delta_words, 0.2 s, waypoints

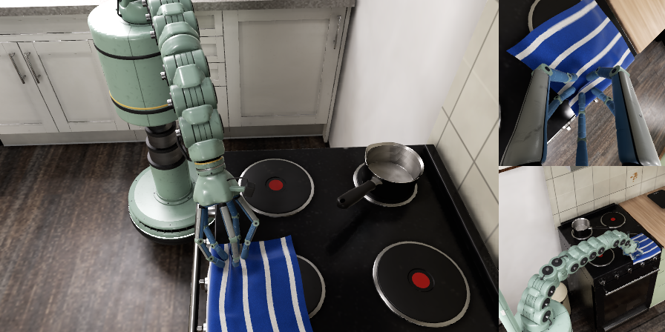R -44 768 456, 19 85 -50, -98 17 -9, 35, tips 0 -24 191, 23 -8 191, 16 22 192, -12 16 191, -19 -6 191. Camera 1698, -1 73 69, 100 1 0

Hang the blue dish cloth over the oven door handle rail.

R left 1 down 4 away 3 tipaway 0 close 7t500504500i496501500m497496500r502497501l503501501
